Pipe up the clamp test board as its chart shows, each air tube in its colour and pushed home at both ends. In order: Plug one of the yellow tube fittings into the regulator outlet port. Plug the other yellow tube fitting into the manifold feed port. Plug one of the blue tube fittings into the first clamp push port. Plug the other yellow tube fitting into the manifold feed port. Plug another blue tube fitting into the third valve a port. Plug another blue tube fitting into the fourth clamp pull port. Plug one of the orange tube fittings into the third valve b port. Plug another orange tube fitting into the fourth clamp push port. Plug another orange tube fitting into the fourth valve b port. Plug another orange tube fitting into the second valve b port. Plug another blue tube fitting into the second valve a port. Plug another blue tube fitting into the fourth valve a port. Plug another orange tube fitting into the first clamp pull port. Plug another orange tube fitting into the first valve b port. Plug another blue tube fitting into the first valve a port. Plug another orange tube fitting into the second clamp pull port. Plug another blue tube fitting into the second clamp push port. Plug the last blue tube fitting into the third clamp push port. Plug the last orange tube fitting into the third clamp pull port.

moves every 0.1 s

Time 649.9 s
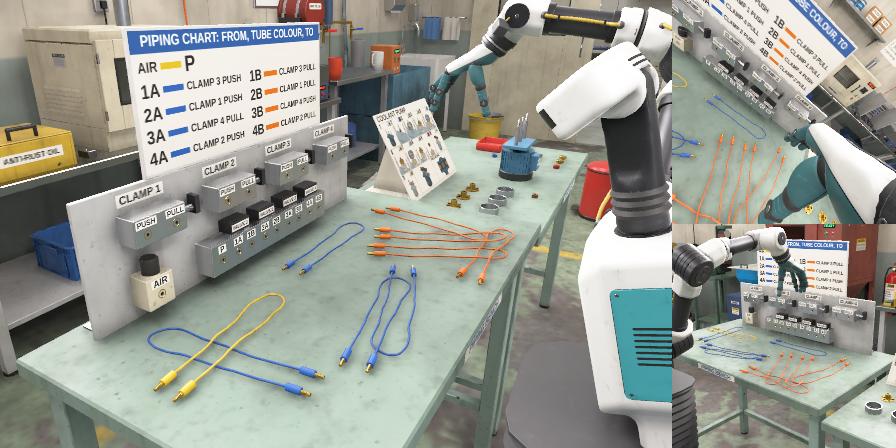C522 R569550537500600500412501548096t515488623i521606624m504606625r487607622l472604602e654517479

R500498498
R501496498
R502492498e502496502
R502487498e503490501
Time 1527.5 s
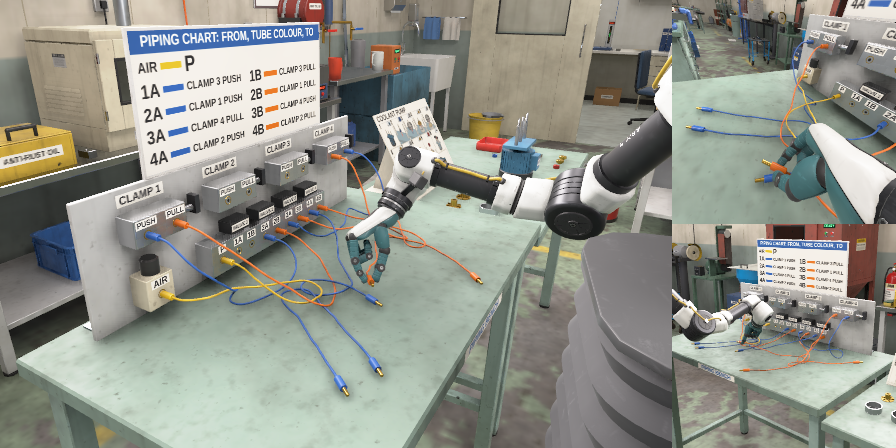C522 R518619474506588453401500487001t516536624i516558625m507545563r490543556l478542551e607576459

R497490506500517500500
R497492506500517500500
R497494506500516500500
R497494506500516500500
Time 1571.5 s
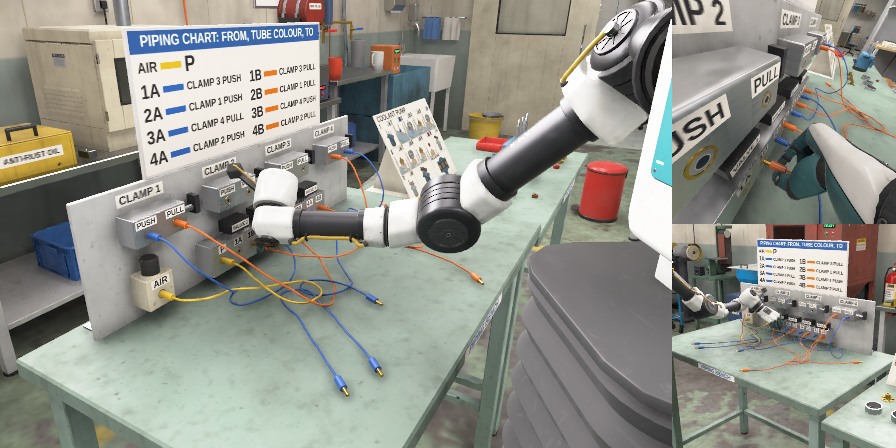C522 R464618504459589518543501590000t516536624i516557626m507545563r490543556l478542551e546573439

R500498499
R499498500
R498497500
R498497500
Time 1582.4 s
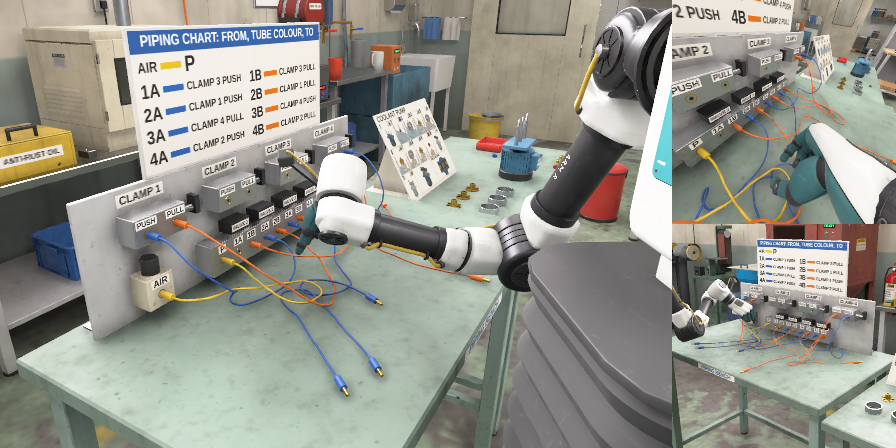C522 R488603473455588513528501596013t515527624i515567625m506543574r490540566l479539559e576588435

R508498483500482500500
R507498483500482500500
R507499483500482501500
R506499484500481501500
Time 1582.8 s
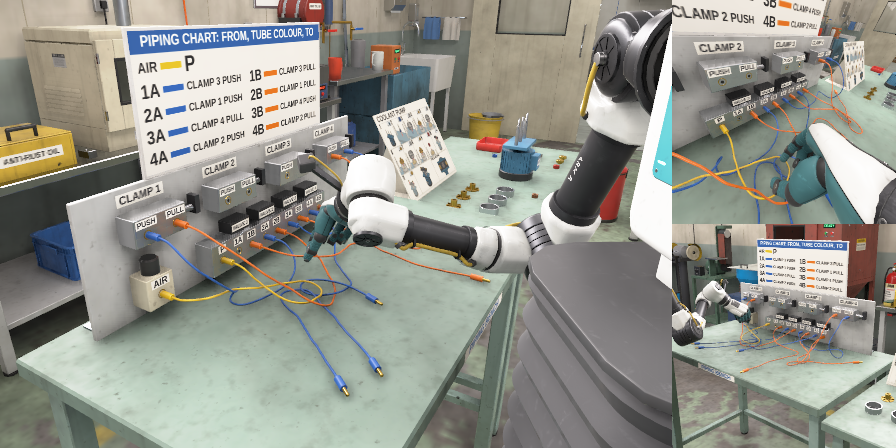C522 R491603466453588501502500600013t515527624i515567625m506543574r490540566l479539559e587589438

R505499485500482500500
R504500486500482500500
R504501486500482500500
R505501486500482500500
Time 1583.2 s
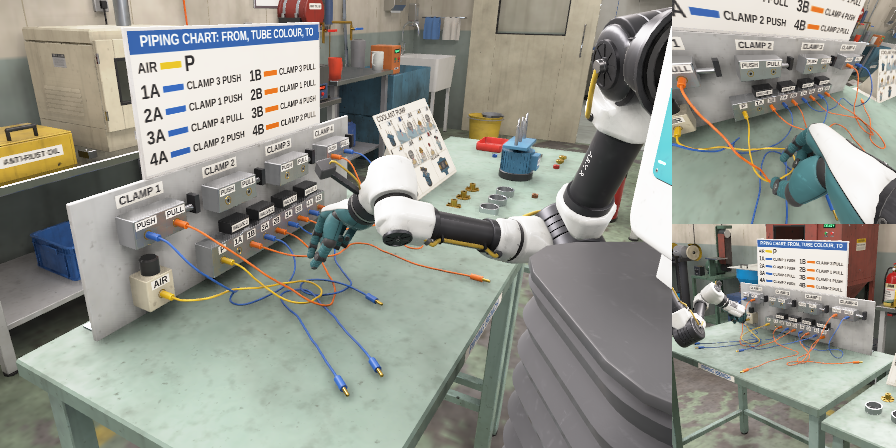C522 R492603460454588489477500597013t515527624i515567625m506543574r490540566l479539559e597586444

R505500485500482500500
R505500485500482500500
R504500485500481500500
R503500486500481500500
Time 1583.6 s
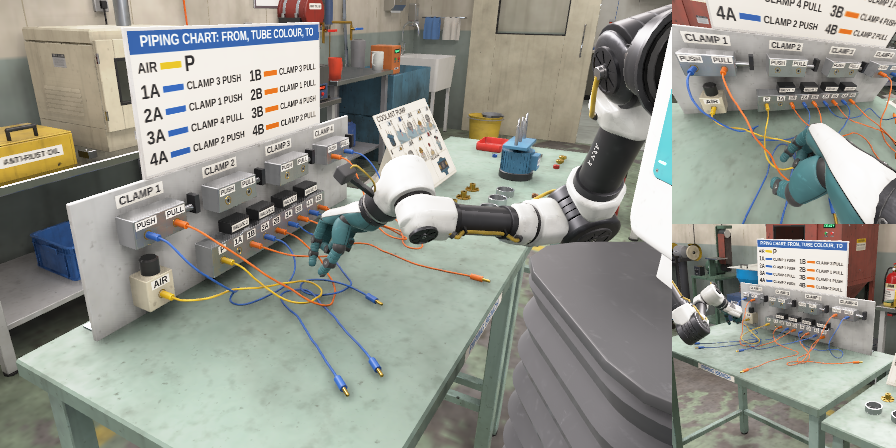C522 R495604454459588477452500588013t515527624i515567625m506543574r490540566l479539559e604580452

R503500486500482500500
R503500485500482500500
R503501485500482500500
R503501485500482500500
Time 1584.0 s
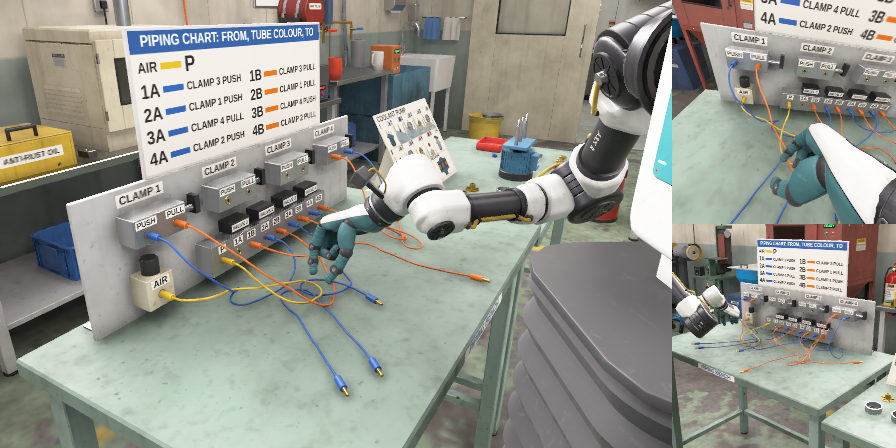C522 R496604448466588468431500573013t515527624i515567625m506543574r490540566l479539559e609571462

R502501485500482500500
R501502485500482500500
R501502484500481500500
R502502485499482500500
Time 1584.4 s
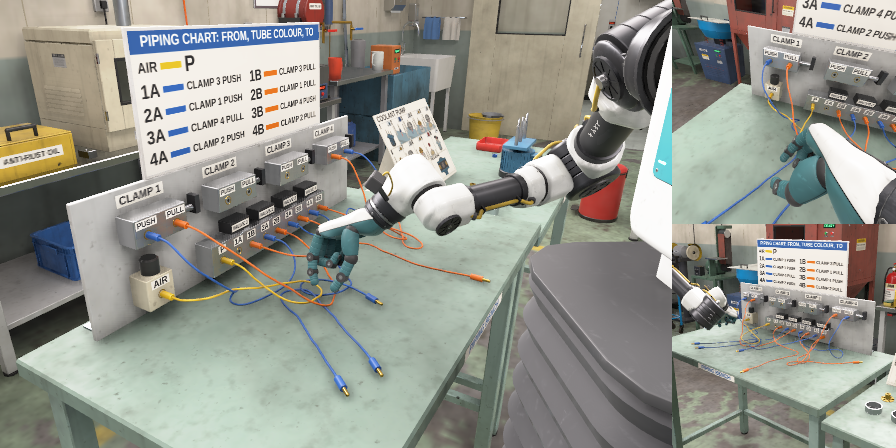C522 R498606442476588460415500552013t515527624i515567625m506543574r490540566l479539559e609563469

R501502485500482500500
R501503484500482500500
R500503483500482501500
R501503483500482500500
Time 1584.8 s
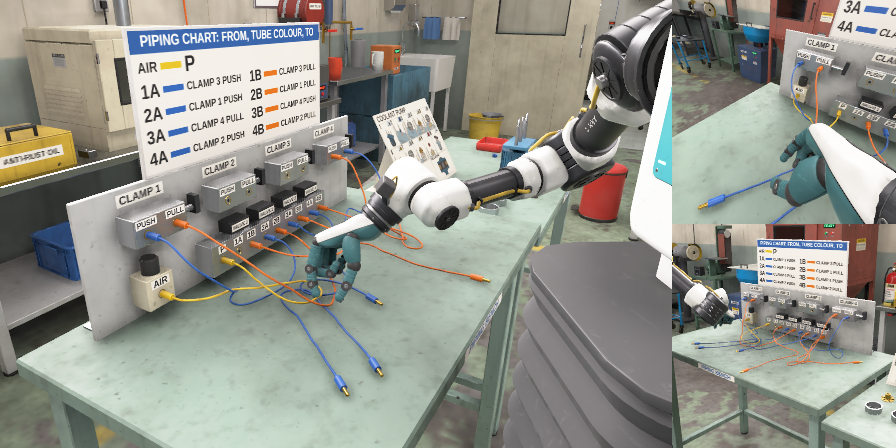C522 R499607436486588455404499529013t515527624i515567625m506544574r490540566l479539559e607559472

R502503483500481500500
R502504483500481500500
R501505483500482500500
R501505481500482500500
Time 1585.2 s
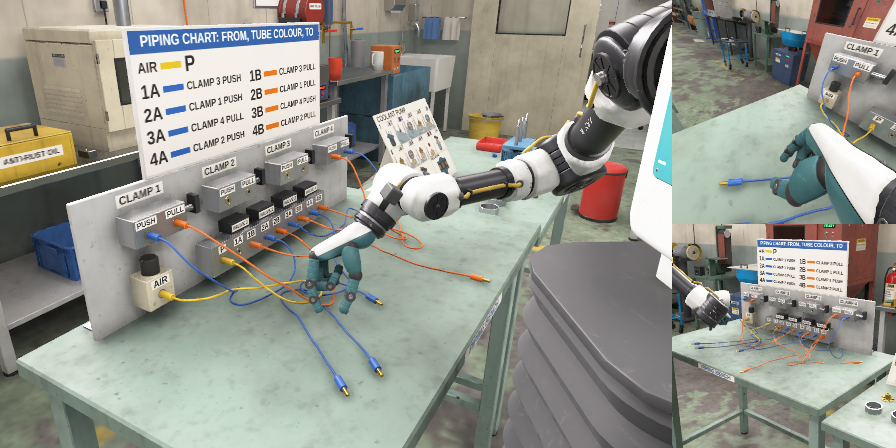C522 R500609429498588453400499503013t515527624i515567625m506543574r490540566l479539559e604562471

R502505480500482500500
R502506479500482500500
R502507478501482500500
R502510476501482500500
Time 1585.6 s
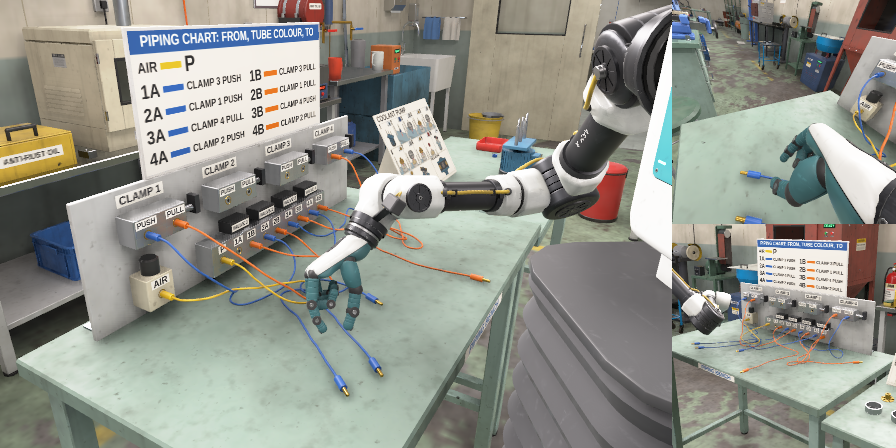C522 R502613421510588454403499477013t515527624i515567625m506543574r490540566l479539559e600570465

R503512475500483500500
R503515475500487500500
R503516477500493500500
R502515482
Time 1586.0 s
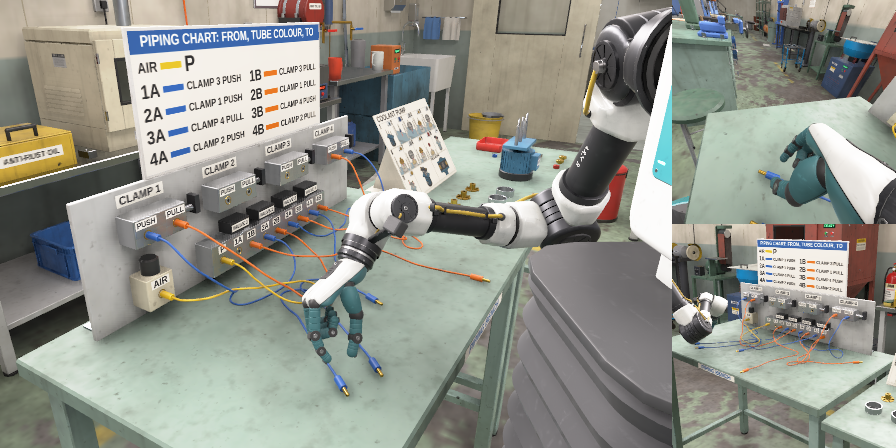C522 R503619411517588456407499462013t515527624i515567625m506543574r490540566l479539559e597582451

R501512488
R500507494
hold
hold
hold
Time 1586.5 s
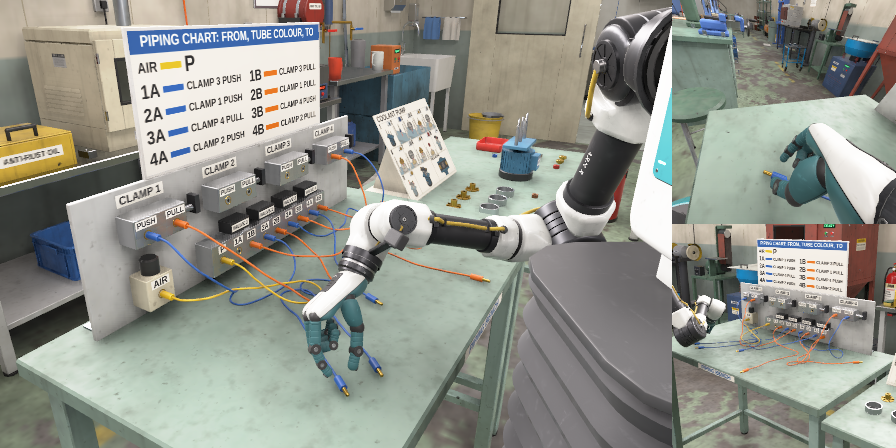C522 R503622409517588456407499463013t515527624i515567625m506543574r490540566l479539559e597585445

hold
hold
R499499499
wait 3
R500503501
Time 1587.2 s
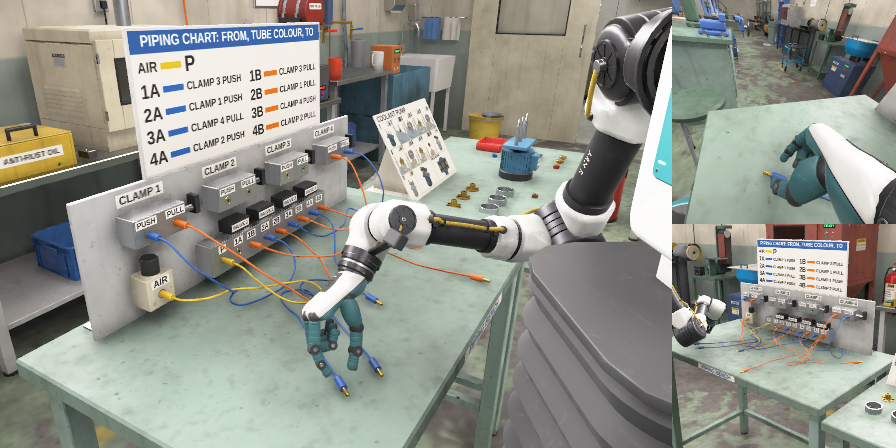C522 R503622409517588456407499463013t515527624i515567625m506543574r490540566l479539559e597585445

R500506502500501500500
R500508503
R500508502500501500500
R500507501
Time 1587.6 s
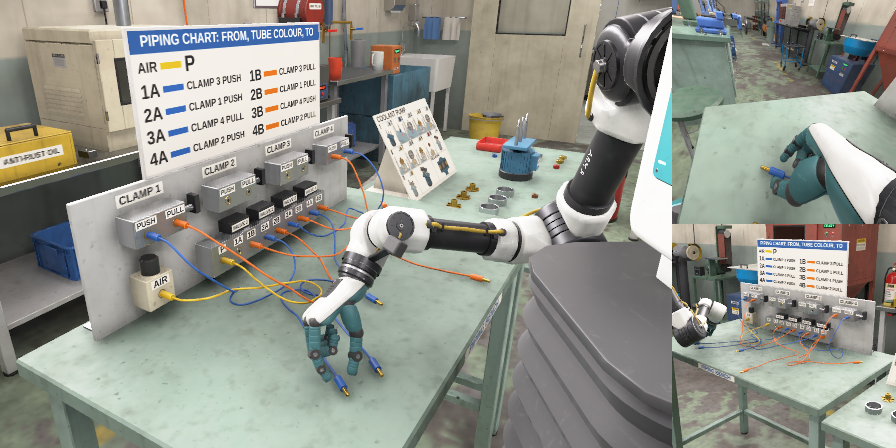C522 R503626411517588456407499464013t515527624i515567625m506543574r490540566l479539559e597585445

R500507500
R500506499
R499505499
R499503499
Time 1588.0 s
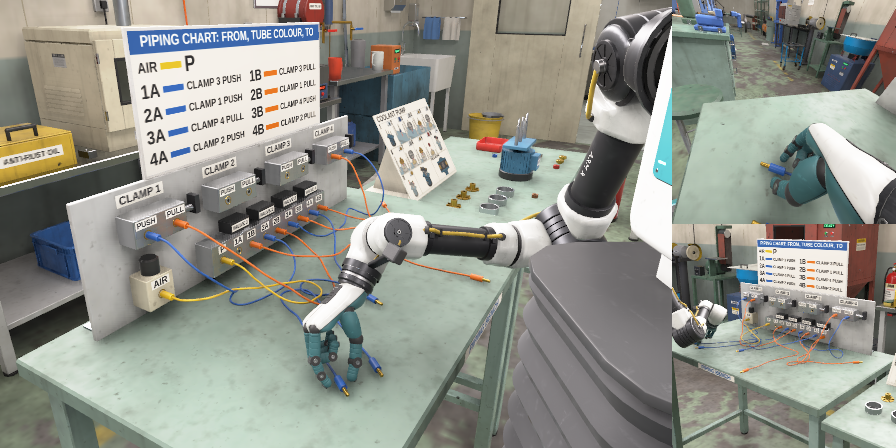C522 R503629411517588456407499464013t515527624i515567625m506543574r490540566l479539559e597586444

R500502499
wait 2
Rt499504500i500495500
hold
R500501499500501500500t499505500i501495500
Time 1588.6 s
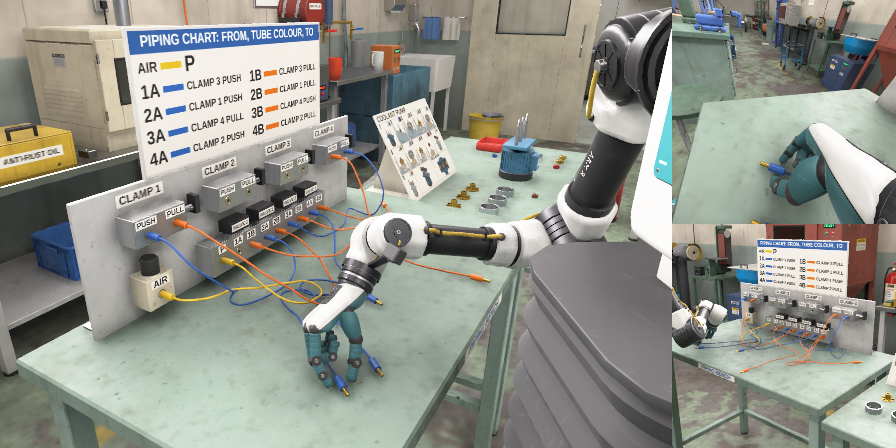C522 R503629411517588456407499464010t516528625i515564626m506544574r490540566l479539559e597586444

Rt499505500i501494500
Rt499505500
Rt498506500i500495500
Rt498506500i500494500
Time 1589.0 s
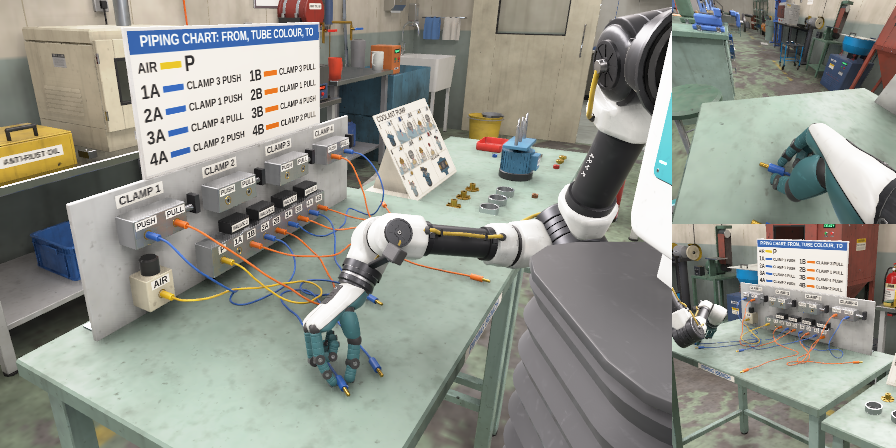C522 R503629411516588456407499464004t517532625i516558626m506544574r490540566l479539559e597586444

Rt498507499
Rt498504499i500497499
Rt498508497i501494497m500500499r500500499l500500499
Rt499512496i502489496m500500497r500500497l500500497
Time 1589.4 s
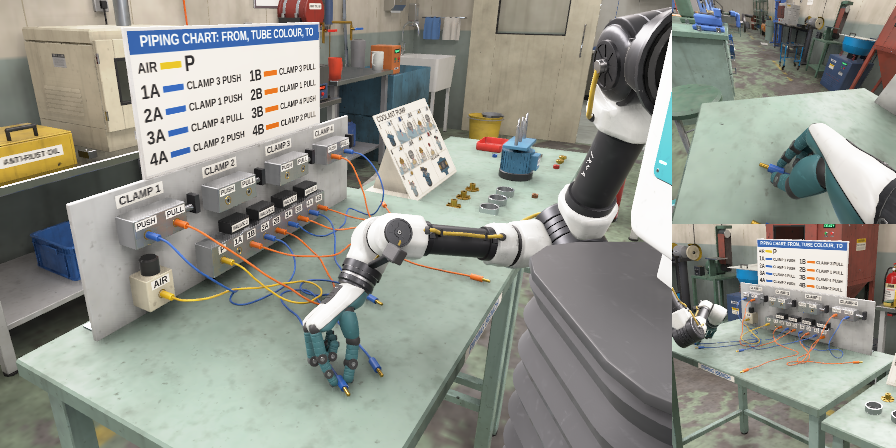C522 R503629411516588456407499464001t517533625i516556626m506544574r490540566l479539559e597586444

Rt499514495i502488495
Ri502488496m500500497r500500497l501501497
Rm500500497r500500497l501501498
Rm500500497r500500497l501501498
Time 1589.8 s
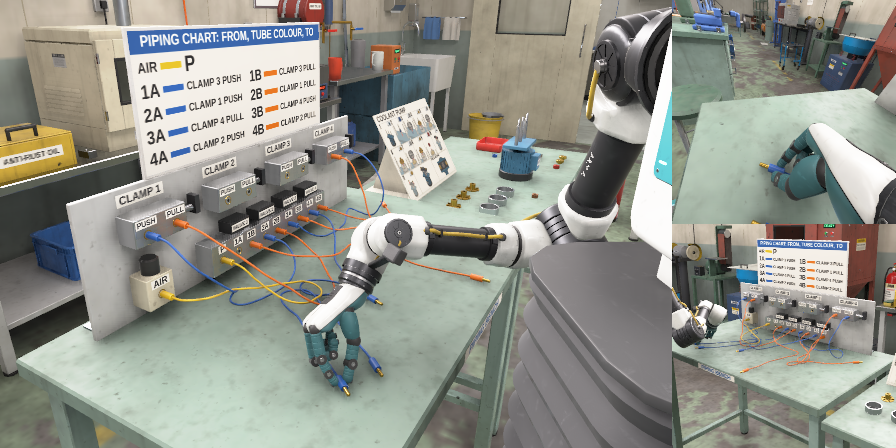C522 R503629411516588456407499464000t517535625i516556626m506544570r490540562l479540555e597586443

Rm500500497r500500497l500500498
hold
Rm500500497r500501497l500500498
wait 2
R500500499m500500497r499501498l500501499
R500499499
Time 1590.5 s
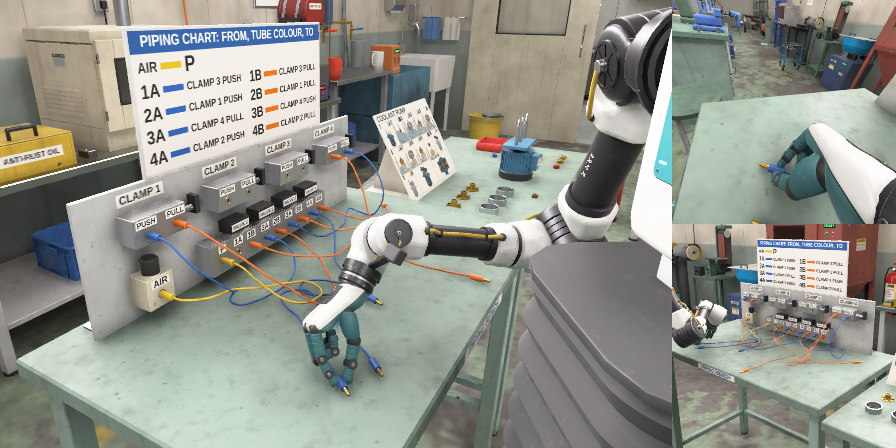C522 R503629411516588456407499464000t517535624i516555626m506544565r490541557l479541552e597586444

R500498499
R500496499m500501499r500502499l500501499
R500495499t500509498i501491497
R500494499t501506499i501494498m500500501r500501500l500500501
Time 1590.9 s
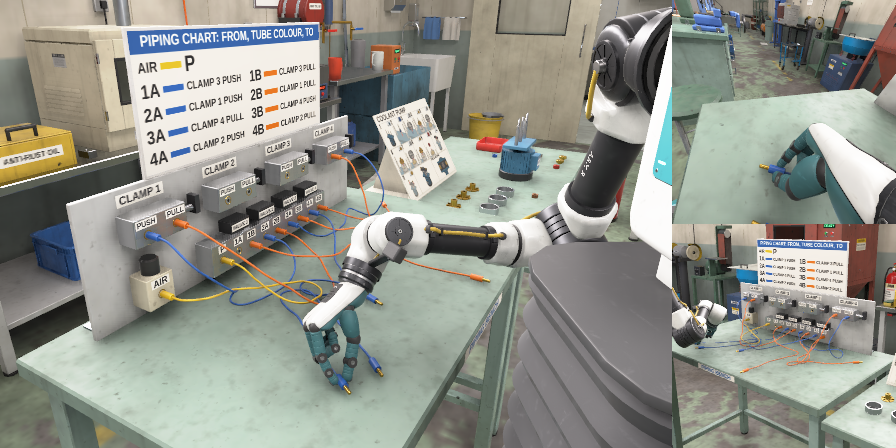C522 R503628411516588456406499465001t516535624i516556626m507545563r490543556l478542551e597586444

R500493499m500500502r500500502
R500493499m500499503r500499502l501499502
R502494501500498500500r500499502
R504495502500496500500
